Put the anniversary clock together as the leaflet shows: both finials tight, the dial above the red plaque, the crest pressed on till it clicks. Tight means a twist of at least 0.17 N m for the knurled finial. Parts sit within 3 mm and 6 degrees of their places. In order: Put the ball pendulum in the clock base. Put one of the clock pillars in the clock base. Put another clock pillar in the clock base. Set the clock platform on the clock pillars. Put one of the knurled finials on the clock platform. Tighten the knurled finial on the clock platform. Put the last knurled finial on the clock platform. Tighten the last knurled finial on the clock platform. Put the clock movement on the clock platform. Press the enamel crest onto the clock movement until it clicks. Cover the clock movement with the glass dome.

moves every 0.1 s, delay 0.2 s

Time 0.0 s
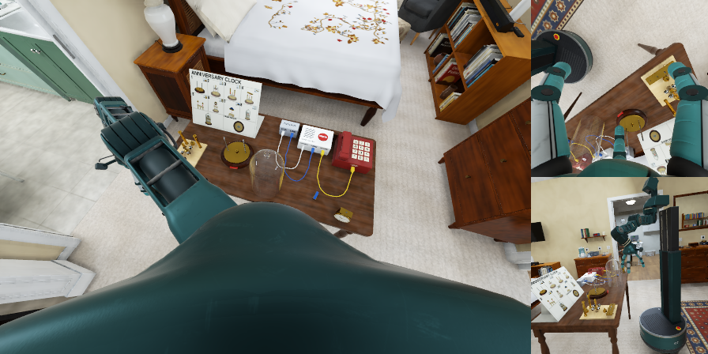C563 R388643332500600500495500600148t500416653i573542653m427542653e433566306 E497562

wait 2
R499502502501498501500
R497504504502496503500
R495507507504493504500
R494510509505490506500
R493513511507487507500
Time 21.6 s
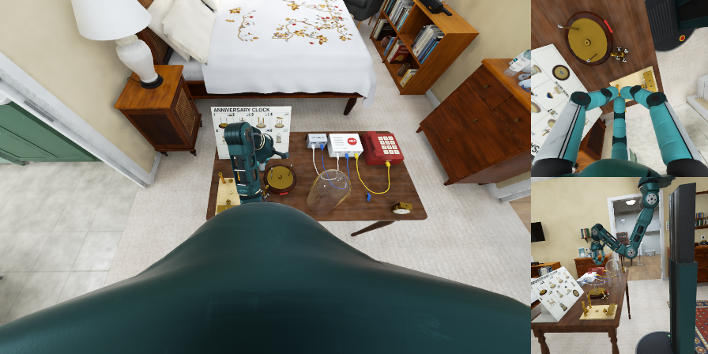C563 R490651344499600500420500440005t500489652i509505652m491505652e487635283 E497562

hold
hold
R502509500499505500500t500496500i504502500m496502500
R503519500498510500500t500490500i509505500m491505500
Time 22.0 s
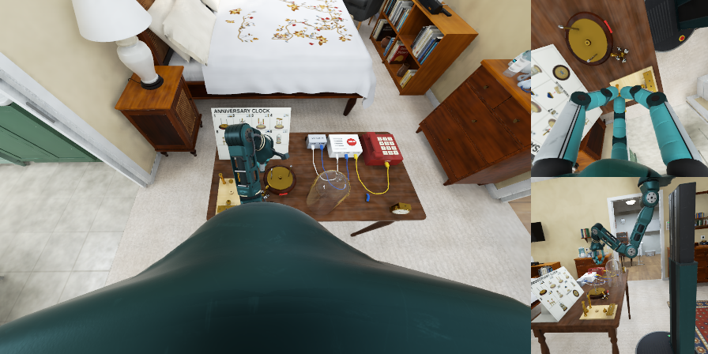C563 R490651344499600500420500440005t500489652i509505652m491505652e487635283 E497562

R505531501498515500500t500485500i513508500m487508500
R505537502498518500500t500488500i512507500
R506542502497520500500
R506542501497520500500m496502500
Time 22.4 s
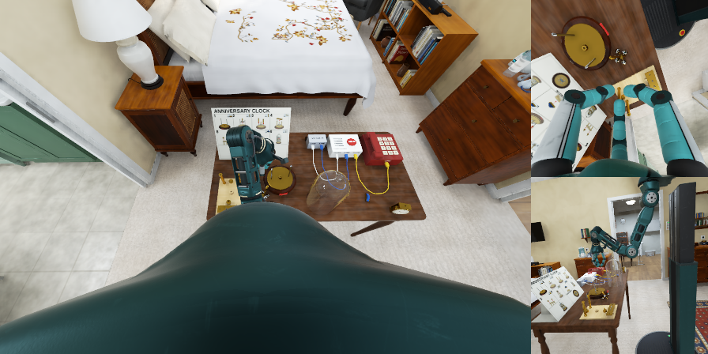C563 R491658344499600498413498450022t500480653i516509652m484509652e487636282 E497562

R506542501497520500500t500499500
R505541502497520500500
R505542503497521501500
R505542503498520501500
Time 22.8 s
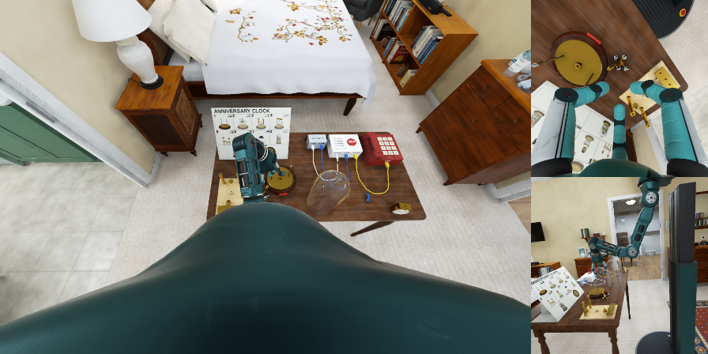C563 R494676344498600494403497476038t500473652i524514652m477513652e488636281 E497562

R503541502499515501500
R501538501499510500500
R501529500
R501518499500502500500
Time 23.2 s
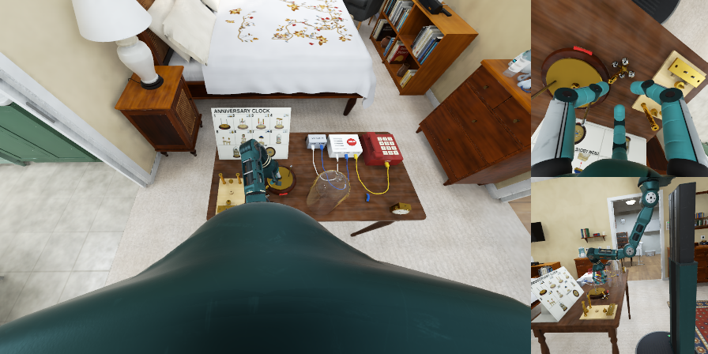C563 R495693345495599491400495503038t500473652i524514652m476514652e489634285 E497562

R501509499
R501504499
hold
hold
